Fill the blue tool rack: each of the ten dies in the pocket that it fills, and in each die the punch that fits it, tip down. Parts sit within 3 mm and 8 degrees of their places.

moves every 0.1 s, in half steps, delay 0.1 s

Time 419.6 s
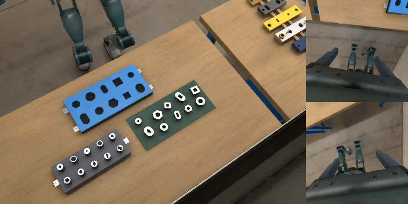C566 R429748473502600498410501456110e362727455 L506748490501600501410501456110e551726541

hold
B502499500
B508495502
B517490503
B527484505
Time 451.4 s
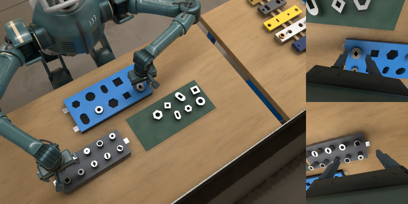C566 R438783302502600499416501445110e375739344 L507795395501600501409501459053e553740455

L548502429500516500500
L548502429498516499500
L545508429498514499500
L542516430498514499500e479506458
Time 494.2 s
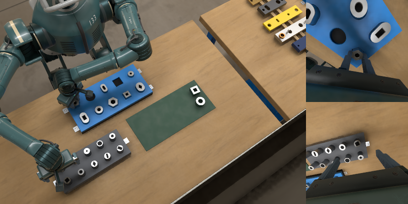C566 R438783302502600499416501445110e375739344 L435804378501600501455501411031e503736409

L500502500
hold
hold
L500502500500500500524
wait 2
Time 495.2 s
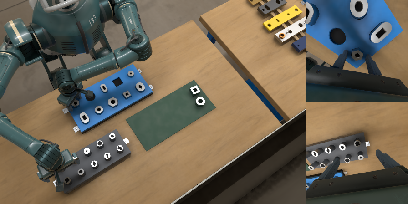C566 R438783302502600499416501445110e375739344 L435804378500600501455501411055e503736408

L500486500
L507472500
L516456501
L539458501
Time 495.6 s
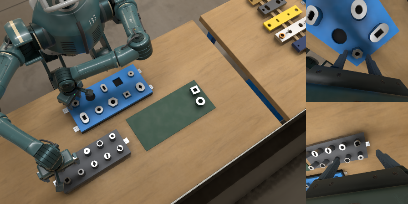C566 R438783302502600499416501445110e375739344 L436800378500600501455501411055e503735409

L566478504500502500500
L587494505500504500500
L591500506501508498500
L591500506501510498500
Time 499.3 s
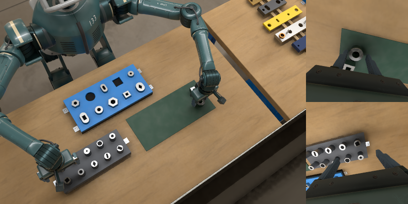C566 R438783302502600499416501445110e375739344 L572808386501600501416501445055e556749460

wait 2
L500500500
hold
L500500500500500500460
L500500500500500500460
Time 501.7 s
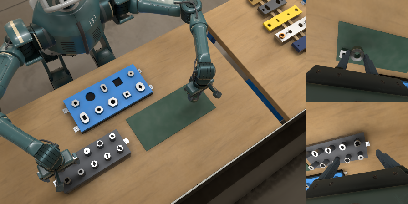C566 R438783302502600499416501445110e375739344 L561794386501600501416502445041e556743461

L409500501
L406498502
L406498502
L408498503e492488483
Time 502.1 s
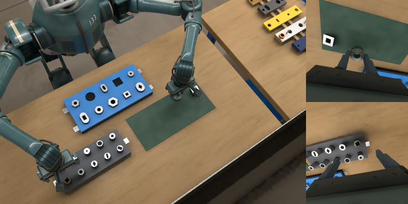C566 R438783302502600499416501445110e375739344 L542794386501600501416502445041e556742461

L406498502
L408498503
L407500500
L407500500
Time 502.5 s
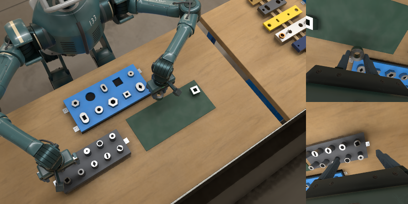C566 R438783302502600499416501445110e375739344 L522794387501600501416502445041e554740456

L406498502
L409498501e477484457
L407498500
L407500500
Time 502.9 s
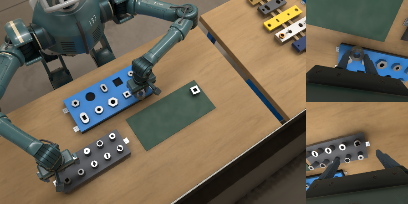C566 R438783302502600499416501445110e375739344 L503794387501600501416502445041e549738447

L409500501
L409500501
L407500500
L407498500e449484446
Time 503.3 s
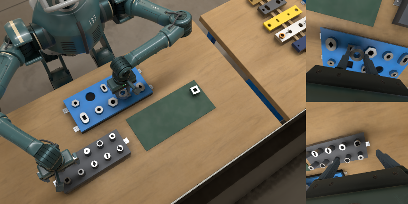C566 R438783302502600499416501445110e375739344 L483794387501600501416502445041e542736436

L407498500
L407500500497500501500
L409502501
L423510501
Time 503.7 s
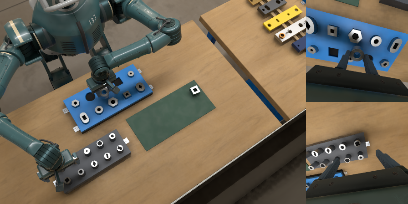C566 R438783302502600499416501445110e375739344 L463794387501600501416501445041e530733424

L440520502
L467524500
L490522501
hold
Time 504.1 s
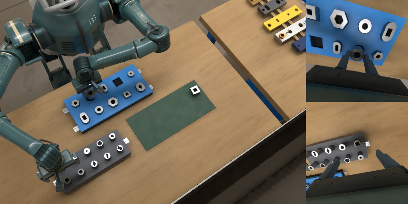C566 R438783302502600499416501445110e375739344 L450798388501600500416501445041e520734417

L502504501
hold
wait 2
L497500498
L494500498
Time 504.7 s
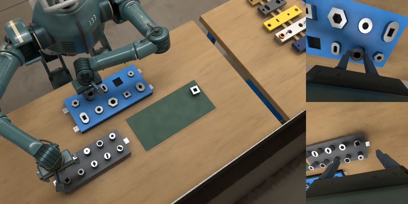C566 R438783302502600499416501445110e375739344 L451800388501600500416501445041e521735417

L496502500
L497502501
L498504499
L498504499
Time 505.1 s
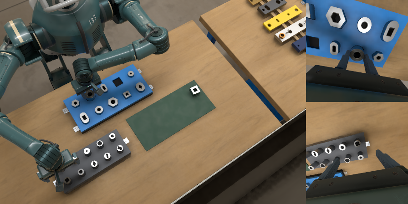C566 R438783302502600499416501445110e375739344 L450800388501600500416501445041e520735416

L500504500
L500504500
L500506500
L500506500
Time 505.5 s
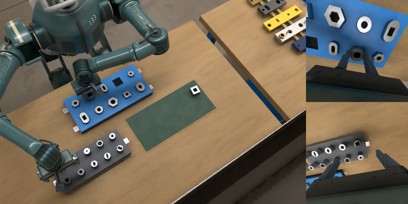C566 R438783302502600499416501445110e375739344 L450801387501600500416501445041e520736416

L502504501
L502504501
L500504500
hold
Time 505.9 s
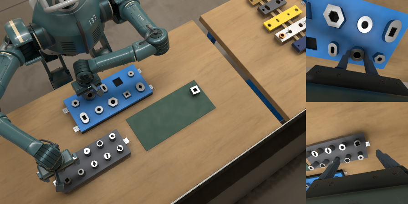C566 R438783302502600499416501445110e375739344 L450803388501600500416501445041e520736416

hold
hold
L500502500500500500514
L500502500500500500509
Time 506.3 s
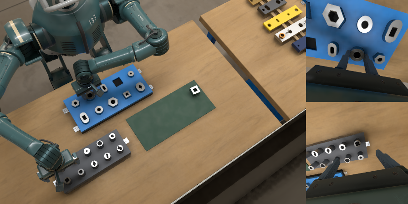C566 R438783302502600499416501445110e375739344 L450803388501600500416501445047e520737416

hold
hold
L500494500
L500486500
L507472500
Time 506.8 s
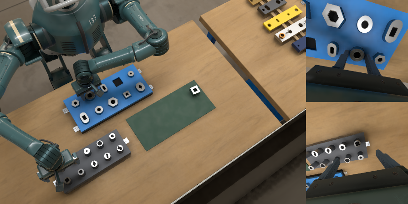C566 R438783302502600499416501445110e375739344 L450803388501600500416501445050e520737416

L521460501e515476517
L543464504
L569480506500502500500
L586496510
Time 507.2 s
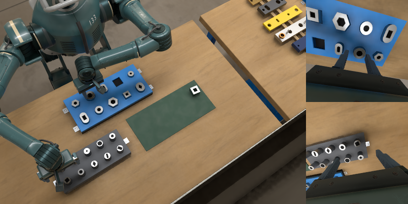C566 R437783302503600499416501445110e375739344 L454796388501600500416501445050e523733419

L591500510502502501500
L589500509503504499500
L590500508501504498500
L591500510e550504563
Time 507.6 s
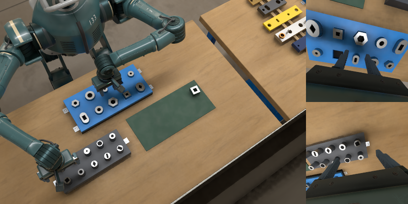C566 R438783302502600499416501445110e375739344 L473795390500600501415501447050e537735430

L591500510500504500500
L589498509
L589500509501504498500
L589500509
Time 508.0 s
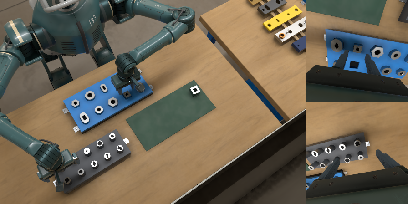C566 R438783302503600499416501445110e375739344 L492795392500600500414500449050e548737444

L589500509500502500500
L591502510500504500500
L589502509e519506552
L588500506501504498500
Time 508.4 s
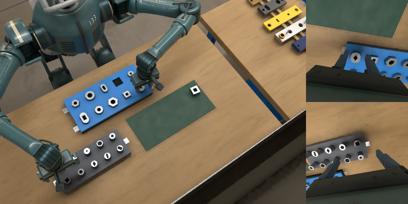C566 R438783302503600499416501445110e375739344 L511795394500600500412500452050e554740457

L590498508
L591502510500504500500
L591500510
L591498510501502498500
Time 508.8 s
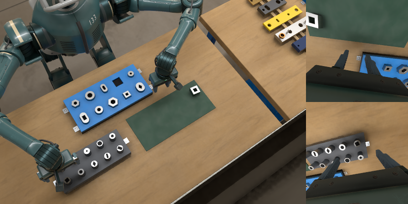C566 R438783302502600499416501445110e375739344 L530796396500600501411501454050e557742467

L589500509501504498500
L589500509
L589500509500502500500
L588504511
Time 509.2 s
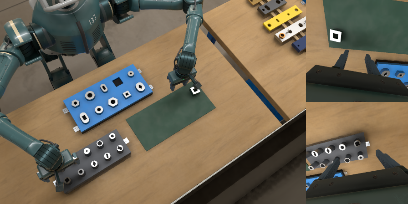C566 R438783302502600499416501445110e375739344 L549795398500600501410501456050e558744473

L585514509e501502510
L565530506499502497500
L534550503
L511556502
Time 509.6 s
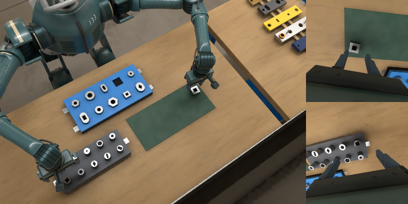C566 R438783302502600499416501445110e375739344 L566800400501600501410501457050e559747475

L503540502
L500520500
L500508500
hold
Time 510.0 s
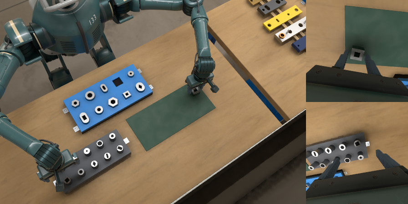C566 R438783302502600499416501445110e375739344 L567807400501600501410501457050e559749475

hold
L500500500500500500460
L500500500500500500460
L500500500500500500460
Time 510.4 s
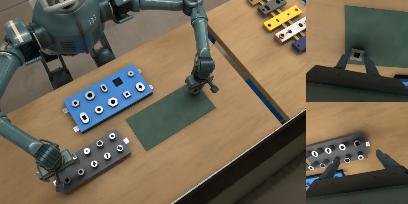C566 R438783302502600499416501445110e375739344 L567807400501600501410502457041e559749475

L498500499500500500464
hold
hold
L500490500
L500478500
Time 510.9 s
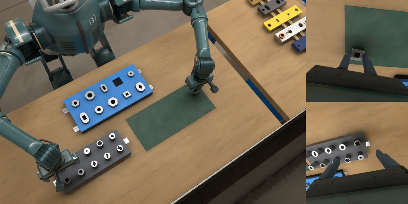C566 R438783302502600499416501445110e375739344 L567807400501600501410502457036e559749475

L500456500
L496440500
L473440502500498500500
L447452502
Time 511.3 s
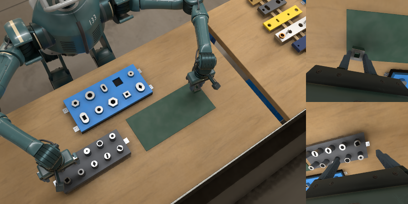C566 R438783302502600499416501445110e375739344 L566798400501600501410502457036e559746475

L426472505500498500500
L414488505502496501500
L409498506501496503500e498490499
L409500506499496502500
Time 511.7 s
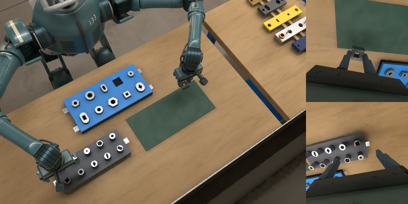C566 R438783302502600499416501445110e375739344 L550793401501600501411502455036e559744476

L410500507500496500500
L412500508500496500500
L410498507499496502500
L410498507499496502500
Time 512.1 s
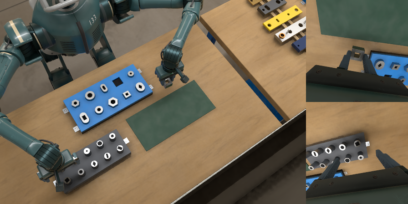C566 R438783302502600499416501445110e375739344 L531793402501600501412502452036e558742474

L410498507502496501500e491484466
L410498507502496501500
L410498507500496500500
L410498507499496502500
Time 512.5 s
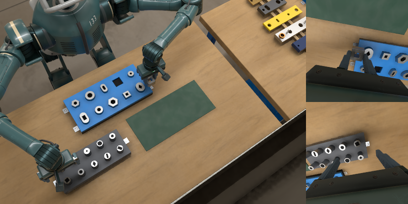C566 R438783302502600499416501445110e375740344 L512793404501600501414502450036e556740467

L410498507499496502500
L410498507502496501500e477476440
L409498506500496500500
L413500506500496500500
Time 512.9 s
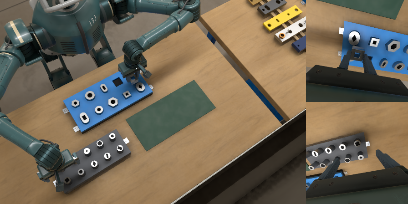C566 R438783302502600499416501445110e375739344 L493793405501600501415502447036e553736456

L430514505
L450528504
L472532503
L490522501
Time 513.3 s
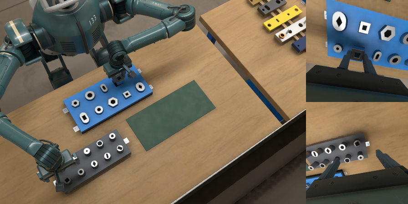C566 R438783302502600499416501445110e375739344 L480797406501600501416502446036e547734443

L500510500
hold
L500500500
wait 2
L499500502
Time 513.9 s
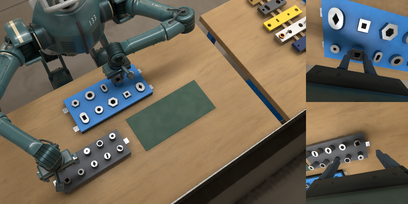C566 R438783302502600499416501445110e375739344 L479799406501600501416501446036e546736442

L496500502500498500500
L496502502
L497504501
L500506500
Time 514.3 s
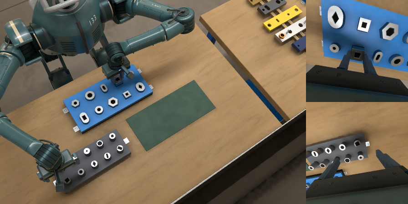C566 R438783302502600499416501445110e375739344 L479800407501600501416501445036e546736442

L500506500
L500508500
L500508500
L500508500
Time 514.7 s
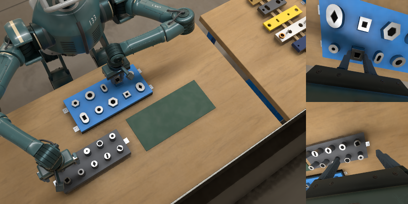C566 R438783302502600499416501445110e375739344 L479802407501600501416501445036e546737441

L500508500
L500508500e500498500
L500508500
hold
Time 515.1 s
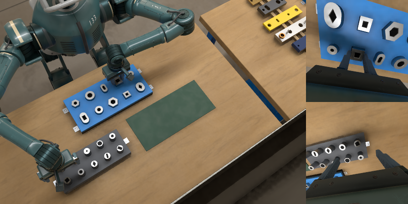C566 R438783302502600499416501445110e375739344 L479803407501600501416501445036e546737441

L500504500
hold
hold
L500498500
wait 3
R500500500500500500460 L500500500500500500524
R501502498500500500460
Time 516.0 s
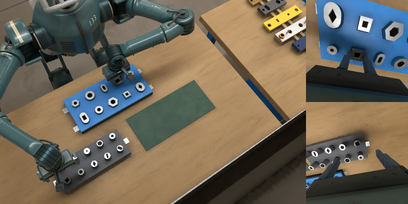C566 R438783302502600499416501445110e375739344 L479803407501600501416501445036e546737441

R501504498500500500460 L500494500
R502506497500500500460 L501484498
R500508496500500500460 L503464499
R500508496500500500460 L508444503
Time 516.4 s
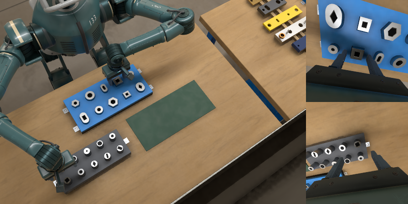C566 R438784302502600499416501445078e375739344 L479801407501600501416501445060e546737441

R502508497500500500467 L522436510
R503508495 L543440518
R503510495 L563458524
R503510495 L575476527e535506586
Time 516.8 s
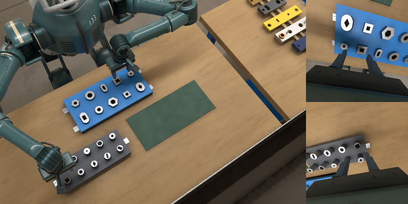C566 R438786301502600499416501445042e376740344 L485788409501600501416501445060e549732449

R500510496 L581484530
R500508496 L582486531500500500500
R500508496 L582488531
R503508495 L584490532e516520586
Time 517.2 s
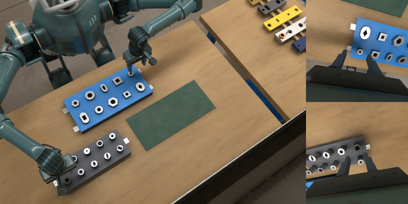C566 R438788300502600499416501445040e377741344 L502785415500600501416500445060e555735467

R503508495 L583490529
R502508494 L583488529
R502512494 L583488529
R502510494 L582486531
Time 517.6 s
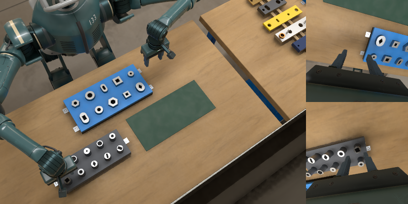C566 R439790298502600499416501445040e378741343 L520782422500600501416500445060e558740485

R500510496 L582486531
R500508496 L581486530
R502508494 L579486532
R502508494 L578488531
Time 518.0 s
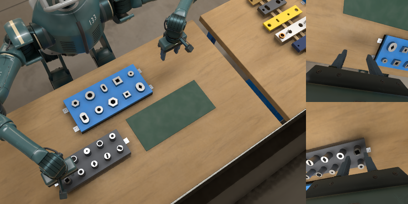C566 R439792297502600499416501445040e378742343 L537779428500600501416500445060e557745498

R500508496 L573488527
R502506497 L562490523
R501504498 L544492516
R501504498 L527496510
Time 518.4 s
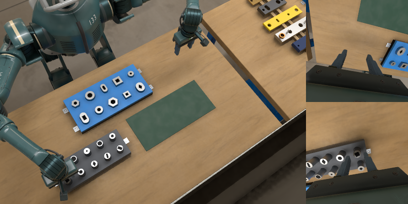C566 R440793296502600499416501445040e379743343 L552777434500600501416500445060e555747505

L512498503
hold
hold
hold
R500506500
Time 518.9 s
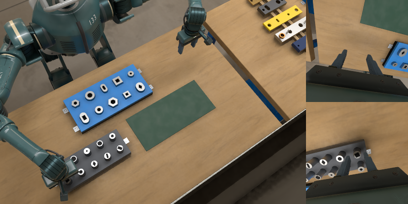C566 R440793296502600499416501445040e379743343 L554777435500600501416501445060e555748506

R499514497
R499526497500498500500
R501532498498498499500
R500528500
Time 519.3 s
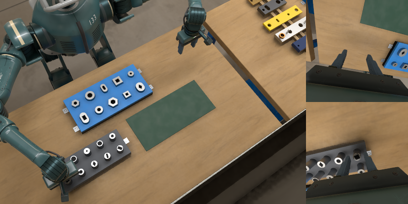C566 R440797296502600499417501445040e379745343 L554777435500600501416501445060e555748506

R499520502
hold
hold
hold
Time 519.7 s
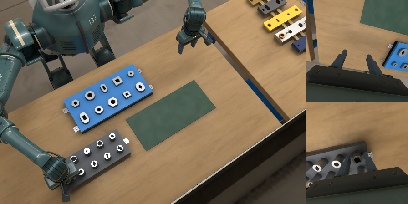C566 R440801296503600498417501445040e378747343 L554777435500600501416501445060e555748506

R501500498500500500460
hold
R500500500
hold
hold
